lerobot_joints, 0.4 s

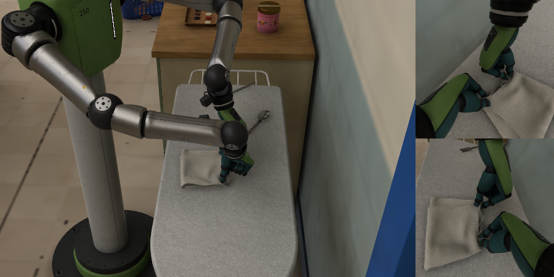R joints 71 11 -67 38 88 -87 -58, 630 -99 897, -24 -26 -94, 4 96 -27, 0, tips 12 40 125, 17 51 126, 6 45 62, -10 43 56, -22 42 51. L joints 83 19 -101 86 63 -62 89, 582 -22 914, -22 -26 -94, -96 -12 26, 0, tips 14 -41 126, 16 -54 126, 6 -46 63, -10 -43 56, -22 -42 51. Camera 1206 -1059 1924, -43 65 -62, 84 54 -1
{"right_j1.pos": 70.7, "right_j2.pos": 10.7, "right_j3.pos": -66.9, "right_j4.pos": 38.4, "right_j5.pos": 87.6, "right_j6.pos": -86.7, "right_j7.pos": -58.1, "right_grip.pos": 0, "right_thumb_x.pos": 11.7, "right_thumb_y.pos": 39.6, "right_thumb_z.pos": 125.0, "right_index_x.pos": 16.6, "right_index_y.pos": 51.3, "right_index_z.pos": 125.6, "right_middle_x.pos": 6.3, "right_middle_y.pos": 45.3, "right_middle_z.pos": 62.5, "right_ring_x.pos": -10.1, "right_ring_y.pos": 42.6, "right_ring_z.pos": 55.7, "right_little_x.pos": -21.8, "right_little_y.pos": 41.6, "right_little_z.pos": 50.7, "left_j1.pos": 83.5, "left_j2.pos": 19.0, "left_j3.pos": -100.9, "left_j4.pos": 86.0, "left_j5.pos": 63.1, "left_j6.pos": -61.6, "left_j7.pos": 88.9, "left_grip.pos": 0, "left_thumb_x.pos": 13.7, "left_thumb_y.pos": -41.2, "left_thumb_z.pos": 125.7, "left_index_x.pos": 16.1, "left_index_y.pos": -54.3, "left_index_z.pos": 126.3, "left_middle_x.pos": 6.5, "left_middle_y.pos": -45.6, "left_middle_z.pos": 62.5, "left_ring_x.pos": -10.1, "left_ring_y.pos": -42.9, "left_ring_z.pos": 56.2, "left_little_x.pos": -22.1, "left_little_y.pos": -42.0, "left_little_z.pos": 51.0}

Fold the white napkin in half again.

{"right_j1.pos": 70.6, "right_j2.pos": 10.8, "right_j3.pos": -66.9, "right_j4.pos": 38.5, "right_j5.pos": 87.5, "right_j6.pos": -86.5, "right_j7.pos": -58.1, "right_grip.pos": 0, "right_thumb_x.pos": 17.4, "right_thumb_y.pos": 60.0, "right_thumb_z.pos": 116.7, "right_index_x.pos": 20.5, "right_index_y.pos": 31.3, "right_index_z.pos": 117.1, "right_middle_x.pos": 6.3, "right_middle_y.pos": 44.5, "right_middle_z.pos": 63.0, "right_ring_x.pos": -10.6, "right_ring_y.pos": 42.4, "right_ring_z.pos": 55.9, "right_little_x.pos": -21.1, "right_little_y.pos": 40.8, "right_little_z.pos": 51.5, "left_j1.pos": 83.4, "left_j2.pos": 19.0, "left_j3.pos": -100.8, "left_j4.pos": 86.0, "left_j5.pos": 63.1, "left_j6.pos": -61.7, "left_j7.pos": 88.9, "left_grip.pos": 0, "left_thumb_x.pos": 16.6, "left_thumb_y.pos": -63.9, "left_thumb_z.pos": 117.0, "left_index_x.pos": 20.4, "left_index_y.pos": -31.1, "left_index_z.pos": 116.0, "left_middle_x.pos": 6.5, "left_middle_y.pos": -45.6, "left_middle_z.pos": 62.4, "left_ring_x.pos": -10.2, "left_ring_y.pos": -43.3, "left_ring_z.pos": 56.6, "left_little_x.pos": -21.8, "left_little_y.pos": -42.1, "left_little_z.pos": 51.0}
